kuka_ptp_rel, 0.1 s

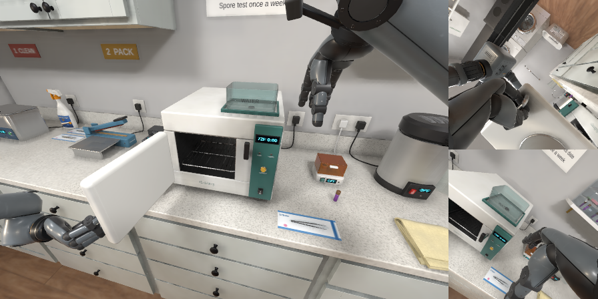R joints 92 49 -37 109 75 -115 69, 522 -63 1323, 0 0 -100, 100 0 0, 96, tips 17 -13 122, 29 106 124, 6 107 125, -18 107 121. L joints 33 109 -76 88 -153 -102 135, 382 400 1034, 74 -65 18, 66 75 -1, 0, tips 16 -46 121, 24 -54 124, 6 -49 124, -13 -51 121. Torso joints 654. Camera 138 23 1434, 84 21 -50, 24 -97 0

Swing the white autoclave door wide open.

R: PTP_REL {A1 0.04, A2 0.00, A3 0.04, A4 0.10, A5 0.05, A6 -0.08, A7 0.10}
L: PTP_REL {A1 -0.15, A2 -0.02, A3 -0.08, A4 -0.52, A5 0.03, A6 -0.56, A7 0.00}
L: SET_thumb({thumb_x -2.0, thumb_y 18.0, thumb_z 7.0})
L: SET_index({index_x 1.0, index_y -15.0, index_z 4.0})
L: SET_middle({middle_x 0.0, middle_y -14.0, middle_z 3.0})
L: SET_ring({ring_x -1.0, ring_y -10.0, ring_z 2.0})
